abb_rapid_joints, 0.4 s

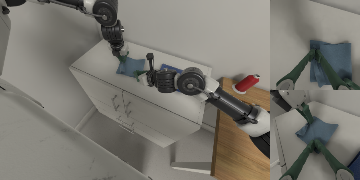R joints 98 5 -79 92 -36 -36 -99, 600 224 820, 40 70 -58, 87 -50 0, 0. L joints -37 138 61 105 -66 -14 -21, 663 357 821, 36 12 -92, 16 -99 -7, 2. Torso joints 299. Camera 221 33 1277, 50 26 -83, 47 -88 0
T_ROB_R: MoveAbsJ [98.3,4.9,-78.9,92.3,-35.6,-36.4,-99.5], vmax, fine, tool0;
T_ROB_R: g_MoveTo 0.0;
T_ROB_L: MoveAbsJ [-36.8,137.5,60.9,105.5,-66.2,-14.4,-21.0], vmax, fine, tool0;
T_ROB_L: g_MoveTo 2.0;
Set_torso [298.7];

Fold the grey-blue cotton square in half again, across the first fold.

T_ROB_R: MoveAbsJ [98.2,4.9,-79.0,92.2,-35.6,-36.4,-99.5], vmax, fine, tool0;
T_ROB_R: g_MoveTo 0.5;
T_ROB_L: MoveAbsJ [-36.4,137.9,60.9,104.5,-65.7,-13.6,-22.9], vmax, fine, tool0;
T_ROB_L: g_MoveTo 4.9;
